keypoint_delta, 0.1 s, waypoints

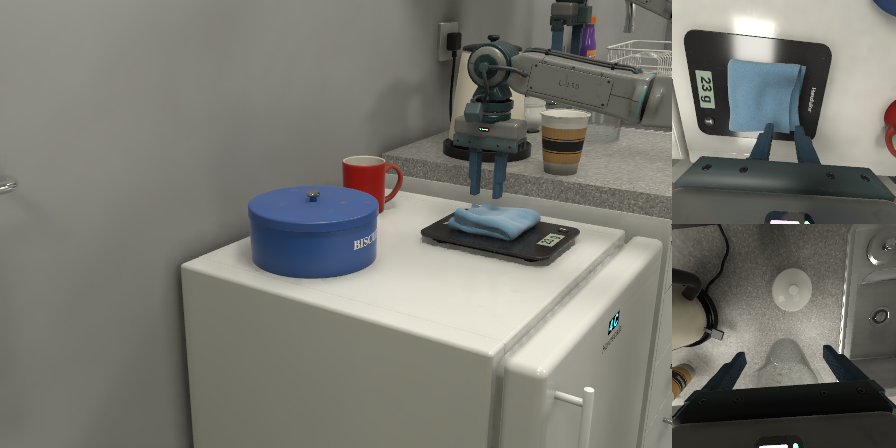R 514 188 1762, 0 100 0, 58 0 82, 110. L 253 353 1261, -1 100 0, -82 -1 57, 30. Camera 425, 0 31 95, 100 1 0

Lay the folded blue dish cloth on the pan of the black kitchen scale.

R500500500 L502528502501499500500499500
